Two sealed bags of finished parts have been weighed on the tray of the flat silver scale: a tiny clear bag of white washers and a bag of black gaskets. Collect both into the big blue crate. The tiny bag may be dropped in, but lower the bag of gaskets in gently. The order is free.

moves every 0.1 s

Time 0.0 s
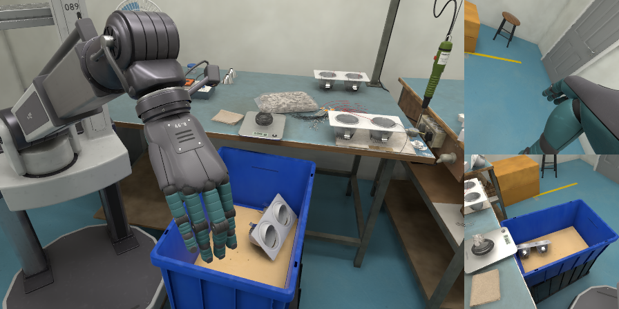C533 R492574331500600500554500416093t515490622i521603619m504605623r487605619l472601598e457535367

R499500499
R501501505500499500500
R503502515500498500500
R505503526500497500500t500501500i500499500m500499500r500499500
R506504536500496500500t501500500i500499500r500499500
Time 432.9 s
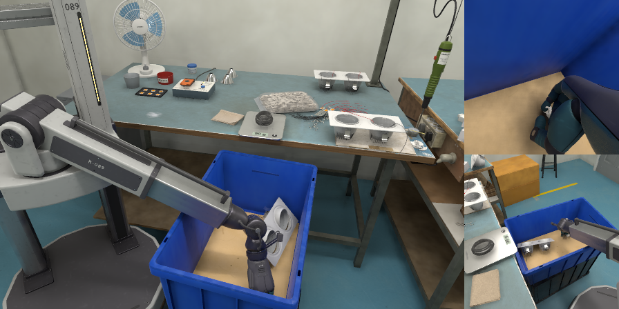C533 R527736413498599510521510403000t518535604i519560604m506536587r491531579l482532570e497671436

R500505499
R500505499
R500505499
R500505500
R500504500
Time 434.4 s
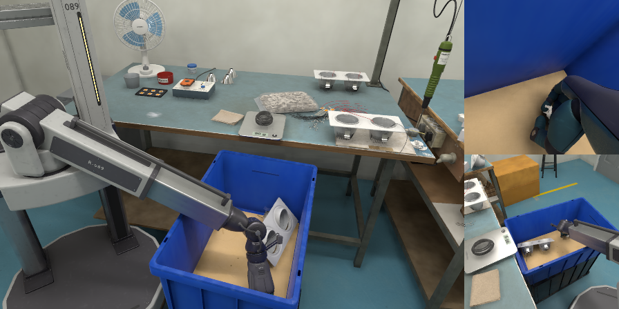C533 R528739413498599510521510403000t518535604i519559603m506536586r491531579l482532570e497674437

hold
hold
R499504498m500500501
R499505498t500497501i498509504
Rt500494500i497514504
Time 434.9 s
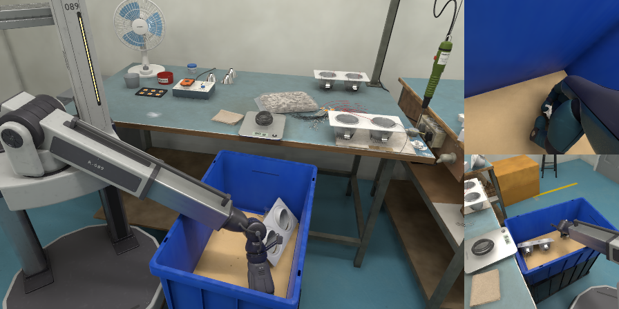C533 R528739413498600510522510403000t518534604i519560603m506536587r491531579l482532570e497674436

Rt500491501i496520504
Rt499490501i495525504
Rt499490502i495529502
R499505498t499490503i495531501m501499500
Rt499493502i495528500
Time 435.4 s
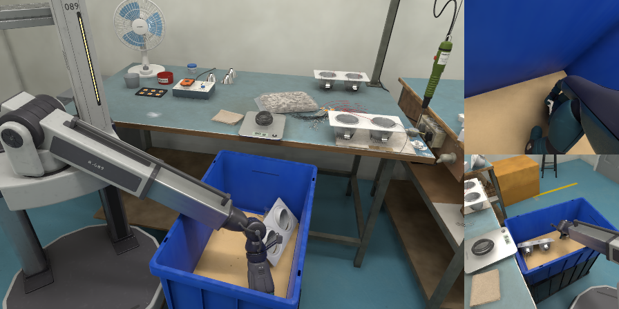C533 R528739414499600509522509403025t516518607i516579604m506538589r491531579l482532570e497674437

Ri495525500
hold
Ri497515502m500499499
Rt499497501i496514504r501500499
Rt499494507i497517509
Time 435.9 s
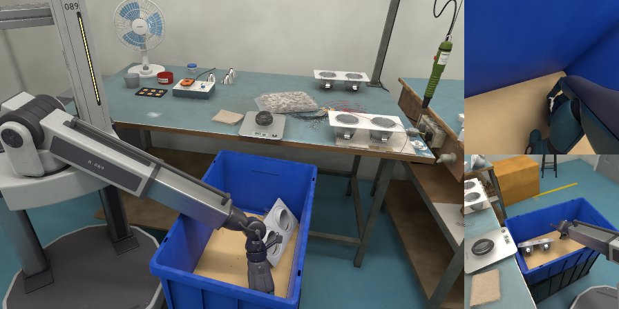C533 R528739413499600508522508403034t515514608i515590606m507536587r491531579l482532570e497674437

Rt499491512i498515512m499499499
Rt500491512i501508511m499500499r500500499
Rt500490507i503501507m500501500
Rt500490503
Rt500489501i502504500
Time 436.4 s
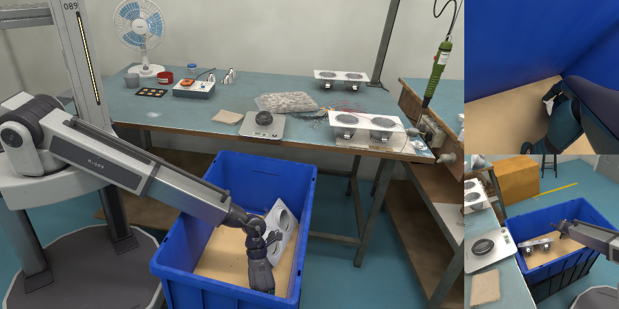C533 R528736413500600505522505403050t515499622i516591621m506536587r492531578l482532570e497672438

Rt501490501i501506500
Rt500493500
Ri500504500
Ri499503500
Ri499501500
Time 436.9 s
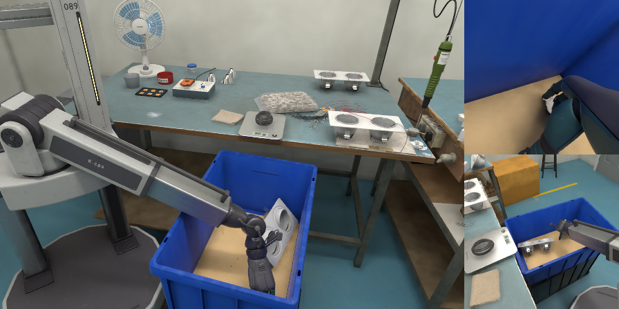C533 R528736413500600504522504403061t515490622i517596620m506536587r492531578l482532570e497673438

Ri498499500
hold
Ri499497501
Ri499495501
Ri500492502
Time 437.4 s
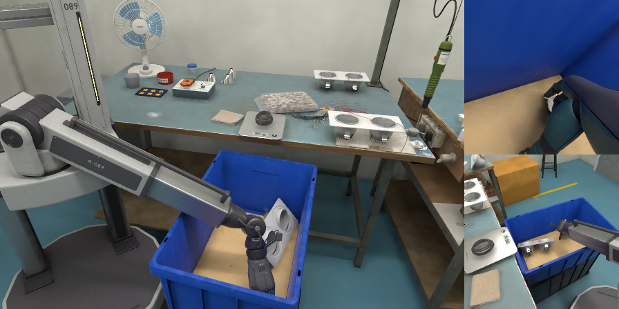C533 R528736413500600504522504403063t515490622i517600619m506536587r492531578l482532570e497673438

Ri499490503
Ri498489503
hold
hold
hold
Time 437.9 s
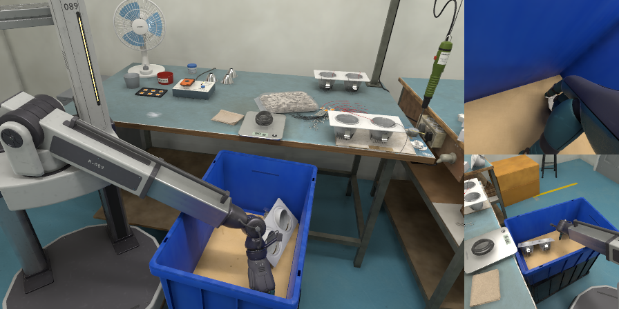C533 R528736413500600504522504403065t515490622i514604618m506536587r492531578l482532570e497673438

hold
hold
Ri501485504
hold
hold
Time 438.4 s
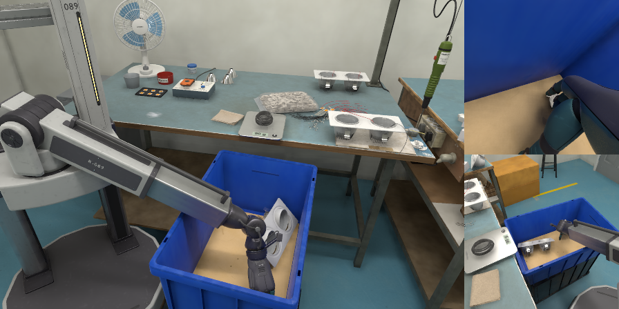C533 R528737413500600504522504403067t515490622i515608617m506536587r492531578l482532570e497673438

Ri502482505
hold
hold
hold
Rt501502500i495477506
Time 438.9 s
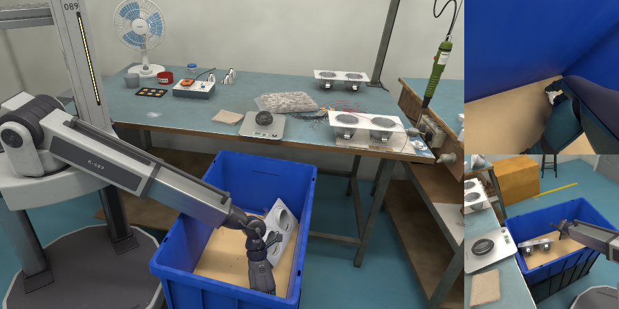C533 R529737412500600506523506403071t514489622i521614614m506536587r492531578l482532570e497673437

Rt501502501i493475507
hold
Ri494473508
hold
Rt501502501
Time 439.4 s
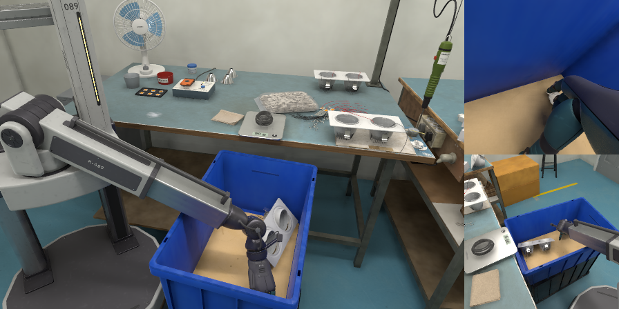C533 R528737413500600506523506403071t515489622i516614614m506536587r492531578l482532570e497673437

hold
Rt501503500
Ri497475508
hold
hold
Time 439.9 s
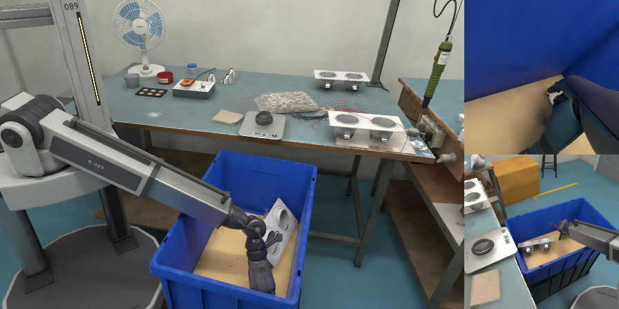C533 R528737413499600506523506403071t515490622i515615613m506536587r492531578l482532570e497673438

hold
hold
Rt502503501
hold
hold
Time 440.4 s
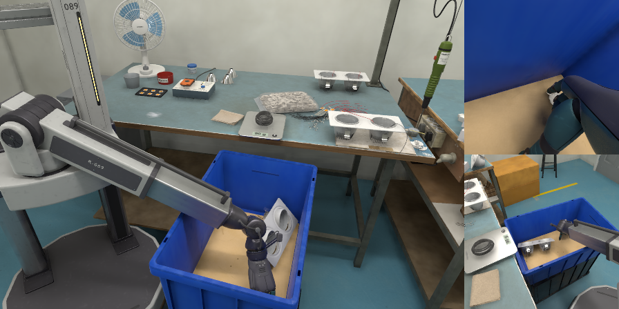C533 R528737413499600506523506403070t515490622i515614614m506536587r492531578l482532570e497673438

R496510501
R496507500
R496507500i498476507
Rt500501500
Rt499498499i499478506
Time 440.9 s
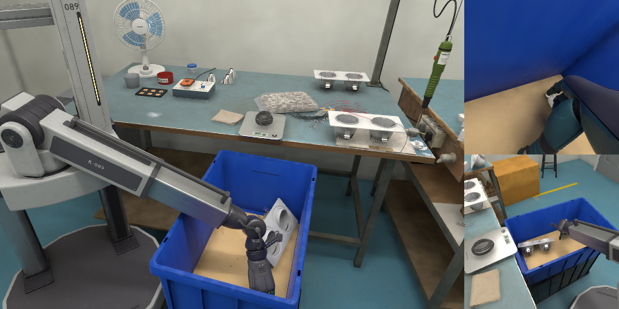C533 R528736412499600506522506403066t516492623i514611615m506536587r492531578l482532570e497672437

hold
hold
hold
Ri500479506
R498508501i502492504
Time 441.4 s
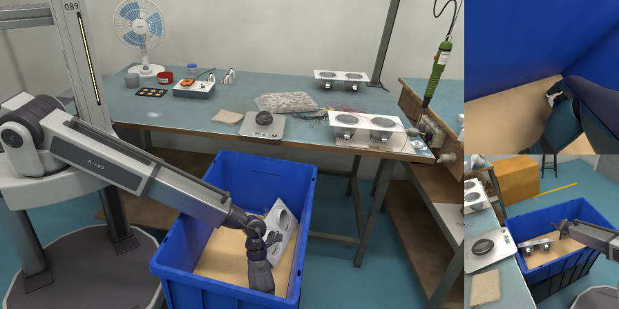C533 R528736412499600506522506403068t515490622i514611615m506536587r492531578l482532570e497672437

Rt514508503i503498501m499502505r500500501
Rt542532499i505508496m498521526r499504512l500501502
Rt557562484i508521485m497567535r494541538l493517524
Rt548587464i508524481m499592515r492581532l482553531
R500506499t504592453i508517485m500583489r493600498l479574513
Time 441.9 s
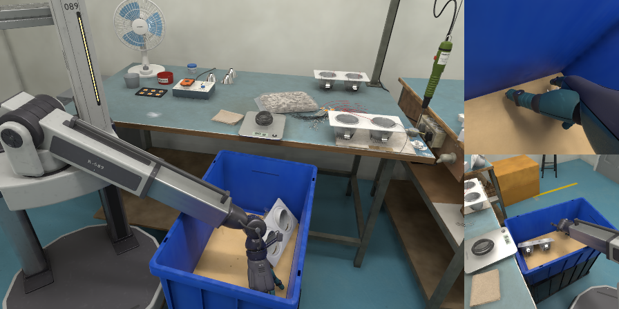C533 R528736413498600509522509403031t581561599i523634599m504580620r485590619l469565602e497672437

Rt481557467m500574485l483566489
Rt487525483m500545487l493534483
Rt495504498i501497503m500506496r500507494l498511491
Rt495495507i502491509m500464517r500487510l500498502
Rt488489513i502480516m501414506r504437523l505472515
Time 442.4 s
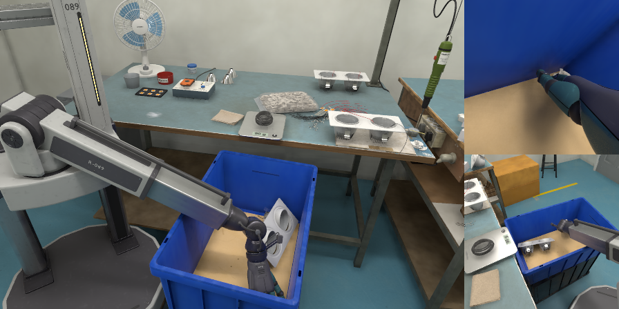C533 R528737413498600509521509403021t559596582i528631602m504632612r483630604l459612589e497673437

Rt478484514i502482513m501395477r507399494l515433508
R499506502t478485509i501483511m501404460r508410465l520424480
Rt484490504m501447454r505450451l515445464
Rt492498499l509479471
R499503499t498498501l505497490
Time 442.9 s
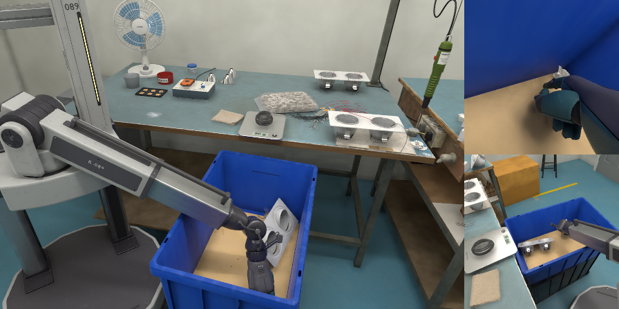C533 R528738413498600508521508403000t532580594i529617613m506529575r492526570l480529569e497673437

Rt500498501l502500497
R500498500t501497501i500493503l501500497
R500493500501500501500t500499500i500492503
R499484499500500500500i500493503
R499475499499500500500i500496501l501500498
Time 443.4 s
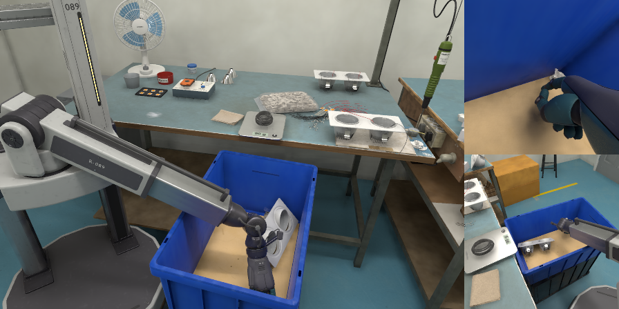C533 R527733413498600508521508403000t533578594i529609616m506529575r492526569l481529566e497670437

R496467500498500500500i499500500
R495462502497500499500i500502499l501499499
R493465502497500499500
R493471502
R493479502498500500500l501500500
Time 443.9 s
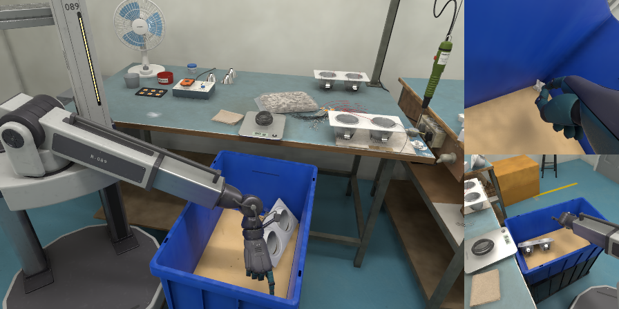C533 R524715414500600503521503402000t533578594i529610615m506529575r492526569l481528564e492655440

R495484502
R497492501
R499498499
hold
R500500499
hold
Rt500494506i499499501m500501503
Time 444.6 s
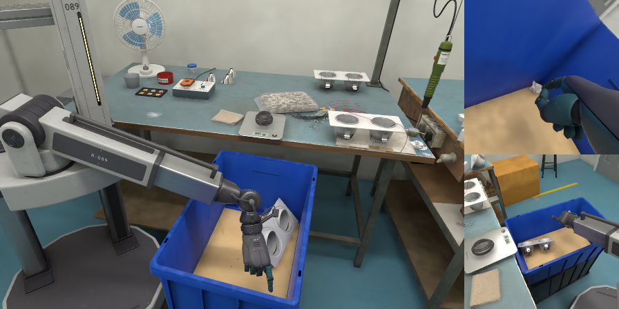C533 R523712414499600502521502402000t533578595i529610615m506529575r492526569l481528564e491651441

Rt497472522i496497502m499509522r499502514l500501505
Rt492446529i494495503m499531542r497520541l498508523
Rt487429521i494495502m499560542r495551551l493536539
Rt487442508m499564525r497572534l491560531
Rt489461499i498498501m499538508r499552512l492559511
